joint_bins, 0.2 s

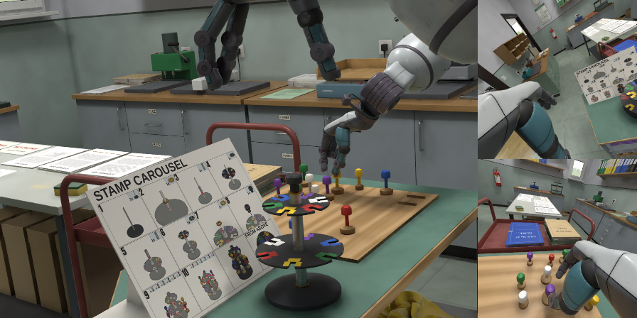R joints 112 63 -117 119 32 -66 129, 690 -313 98, 24 24 -94, 70 -71 0, 20, tips 21 30 153, 23 86 155, 9 54 93. L joints 32 74 34 111 79 -103 11, 512 605 489, 0 0 -100, -100 0 0, 119, tips 21 14 152, 30 -130 154, 6 -130 154. Torso joints 498. Base. Camera 241 1377 590, 38 -89 -25, -93 -37 -10

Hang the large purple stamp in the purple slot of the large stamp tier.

123 123 127 123 123 130 133 43 128 128 128 128 128 128 128 128 128 128 128 128 128 128 128 128 255 128 128 128 128 128 128 128 128 128 129 128 128 128
